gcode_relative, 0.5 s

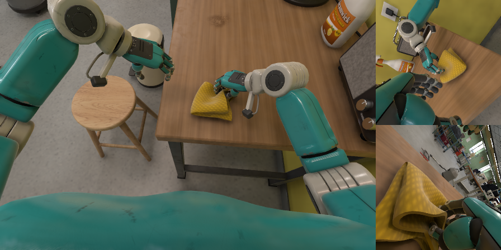R 380 -64 17, 10 9 -99, 53 84 13, 7, tips 11 30 78, 14 49 83, 2 45 82, -8 42 81, -18 43 72. L 350 96 111, 17 2 -99, -10 99 0, 42, tips 10 -5 82, 14 -57 83, 3 -57 83, -8 -57 80, -18 -58 72. Camera 107 6 416, 41 3 -91, 8 -100 0

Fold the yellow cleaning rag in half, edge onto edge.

T1 G91 G1 X-0.6 Y-0.7 Z0.5 A0.0 B0.0 C0.0 S14.2
T1 M100 (thumb) -1.1 -6.8 1.7
T1 M100 (index) 0.4 3.5 0.6
T1 M100 (middle) -0.1 2.0 1.9
T1 M100 (ring) 0.0 -1.0 0.0
T1 M100 (little) -0.2 -2.0 0.0
T2 G91 G1 X-0.3 Y-0.3 Z0.2 A0.0 B0.0 C0.0 S42.3
